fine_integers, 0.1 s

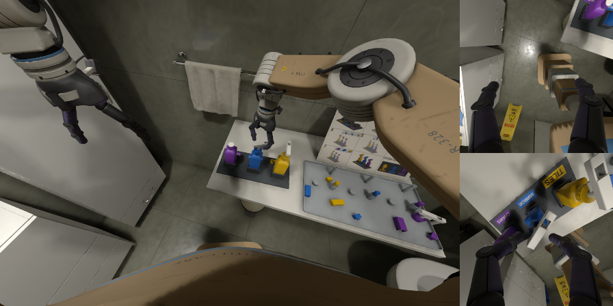R 506 -138 210, -1 0 -100, -82 -58 1, 42, tips 0 -30 146, 0 29 147. L 342 258 426, 0 0 -100, 0 -100 0, 126, tips 0 75 146, 0 -74 147. Base. Camera 92 -1 686, 61 -2 -79, -3 -100 0
50562,-13785,21017,27876,-14445,-126,4219,0,-2966,14557,0,2912,14657,34244,25784,42569,-31409,-1,27,12610,0,7456,14602,0,-7405,14655,0,0,0

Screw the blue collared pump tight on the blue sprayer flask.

50517,-13811,17899,27879,-14478,-95,4230,0,-2921,14554,0,2864,14658,34264,25798,42558,-31395,-2,46,12610,0,7457,14601,0,-7405,14655,-20,16,-4
